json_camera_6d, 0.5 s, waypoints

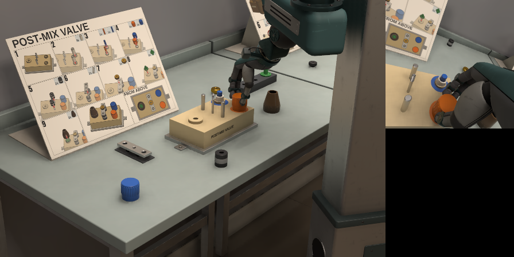R 118 -82 1653, -21 91 35, -35 -41 84, 31, tips 14 24 124, 23 68 126, 4 71 125. Base. Camera 731, 1 -90 -43
{"arm": {"position": [0.118, -0.082, 1.653], "rotation": [-0.912, -0.057, -0.406, -0.350, -0.409, 0.843], "gripper": 0.031, "thumb": [0.014, 0.024, 0.124], "index": [0.023, 0.068, 0.126], "middle": [0.004, 0.071, 0.125]}, "base": [0.000, 0.000, 0.000]}

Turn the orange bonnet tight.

{"arm": {"position": [0.120, -0.082, 1.653], "rotation": [-0.874, 0.088, -0.478, -0.472, -0.389, 0.791], "gripper": 0.043, "thumb": [0.014, 0.017, 0.124], "index": [0.021, 0.075, 0.126], "middle": [0.004, 0.075, 0.125]}, "base": [0.000, 0.000, 0.000]}
